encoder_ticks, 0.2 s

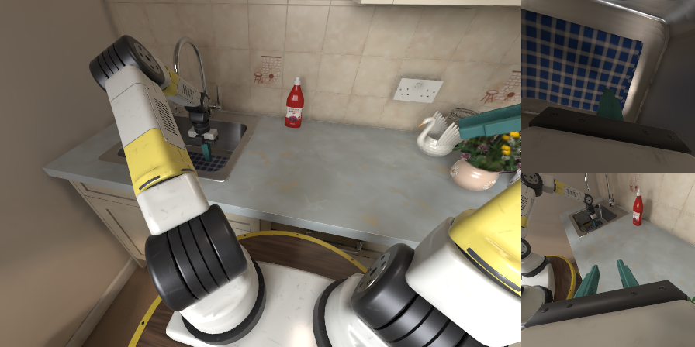R joints 31 9 -19 102 43 94 -128, 453 -316 1180, 28 77 -57, 94 -34 -1, 40. L joints 43 51 27 81 -37 53 -3, 627 436 830, 0 0 -100, 0 -100 0, 0. Head 14 41. Camera -54 21 1409, 73 18 -66, 24 -97 0
2399,2155,1837,3213,2541,3116,588,40,2539,2628,2352,2972,1630,2647,2013,0,2208,2518

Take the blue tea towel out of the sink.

2399,2155,1837,3213,2541,3116,588,40,2539,2652,2346,2960,1621,2636,2013,40,2208,2518
